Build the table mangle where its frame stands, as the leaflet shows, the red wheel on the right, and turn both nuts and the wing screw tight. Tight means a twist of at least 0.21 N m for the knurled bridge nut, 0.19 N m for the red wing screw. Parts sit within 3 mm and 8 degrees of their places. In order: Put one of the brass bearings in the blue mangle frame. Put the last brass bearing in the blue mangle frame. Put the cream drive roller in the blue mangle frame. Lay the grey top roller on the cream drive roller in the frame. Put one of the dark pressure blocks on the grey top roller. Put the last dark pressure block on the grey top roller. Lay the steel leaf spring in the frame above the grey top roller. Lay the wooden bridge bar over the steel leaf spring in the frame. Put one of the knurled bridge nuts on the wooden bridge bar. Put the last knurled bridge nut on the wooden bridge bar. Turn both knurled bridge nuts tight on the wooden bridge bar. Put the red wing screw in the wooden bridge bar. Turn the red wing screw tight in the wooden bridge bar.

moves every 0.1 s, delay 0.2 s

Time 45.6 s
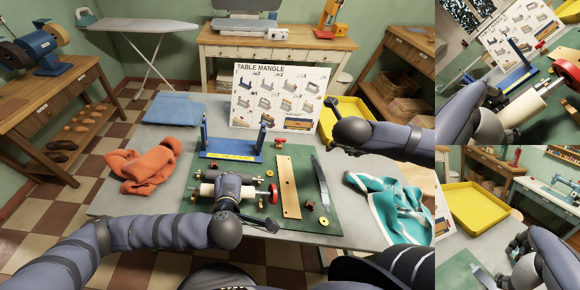C549 R599616348502595532598491520023t515520624i515574625m507544574r490540566l479539560e630554273 L510631322505595532487532406035t517480624i521430625m503430625r487431621l473412610e427615285

L505465540e510479522
L505466540500501500500e510478520
L505467541e510477519
L505468542e510473520
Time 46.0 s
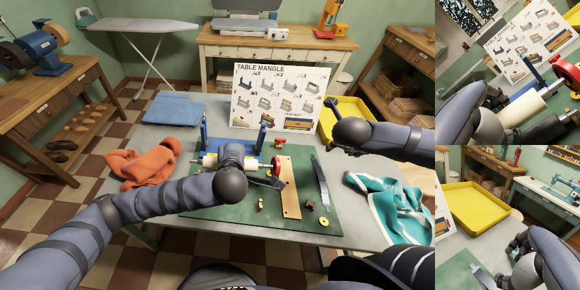C549 R599616348502595532598491520023t515520624i515574625m507544574r490540566l479539560e630554273 L513614341504595531486531406035t517480624i521430625m504430625r487431621l473412610e432606294

L506469542e505462524
L506471543e500451526
L505475541e500451522
L503482537500500500500t501455481r501505499e502458516
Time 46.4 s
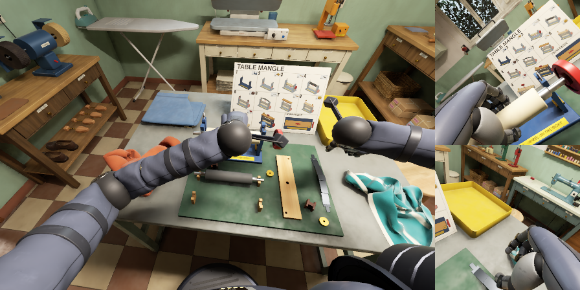C549 R599616348502595532598491520023t515520624i515574625m507544574r490540566l479539560e630554273 L516602360504595531486531406035t517480624i521430625m504430625r487431621l473412610e435589305

L503493529e502469510
L502504520e500481505
L501513510501501500500e498488503
L499518504e496495501
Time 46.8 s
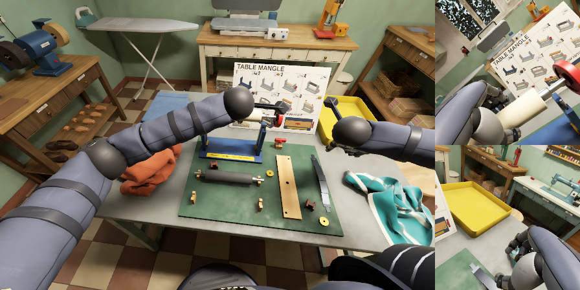C549 R599616348502595532598491520023t515520624i515574625m507544574r490540566l479539560e630554273 L518599374504595530486531406035t516480624i521430625m504430625r488430622l473412610e437576309

L498516501e497496501
L499511499e499497501
L499504499e498499500
Le498499500
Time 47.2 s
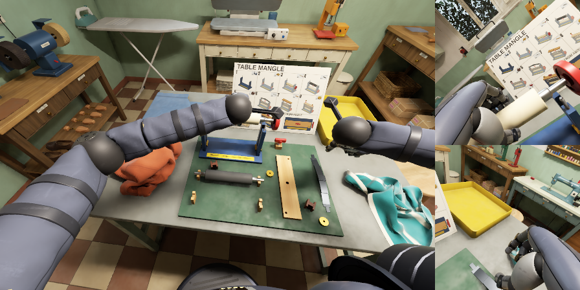C549 R599616348502595532598491520023t515520624i515574625m507544574r490540566l479539560e630555273 L518606375504595531485531406035t516480624i521430625m504430625r488430622l473412610e436574310

hold
hold
hold
hold
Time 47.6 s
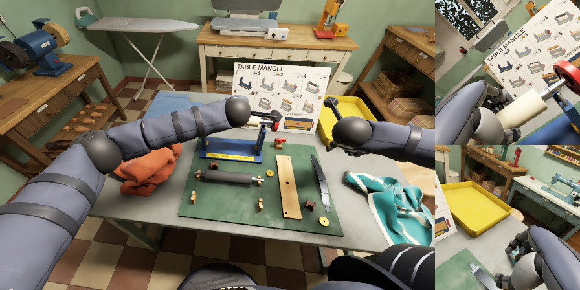C549 R599616348502595532598491520023t515520624i515574625m507544574r490540566l479539560e630554273 L518607375504595531485531406035t516480624i521430625m504430625r488430622l473412610e435574310

L500497498
hold
hold
Lt501455481
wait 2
L499497499500500499500
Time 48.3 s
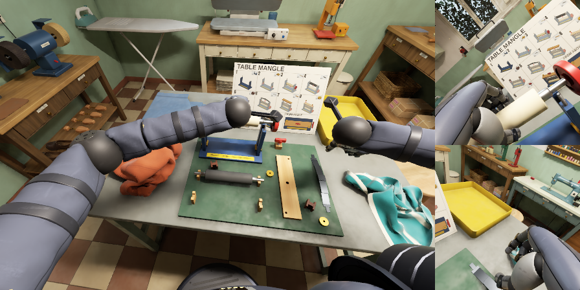C549 R599616348502595532598491520023t515520624i515574625m507544574r490540566l479539560e630554273 L518607375504595531485531406035t516480624i521430625m504430625r488430622l473412610e435574310

L498498498500501497500
L498502498499501497500
L499506499499501498500
L500509499
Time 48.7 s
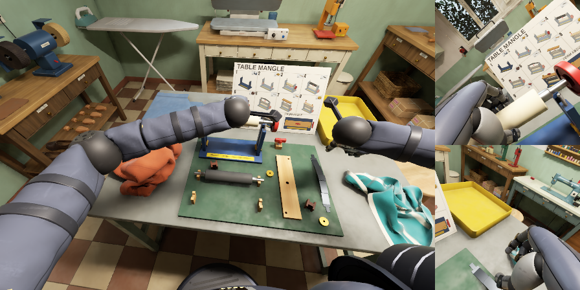C549 R599616348502595532598491520023t515520624i515574625m507544574r490540566l479539560e630554273 L517608375507595530485531406035t515480624i521430625m504430625r488430622l473412610e434575309

R500500499 L500511499
L500511499
R500499499500499500500 L500508498
L499503498
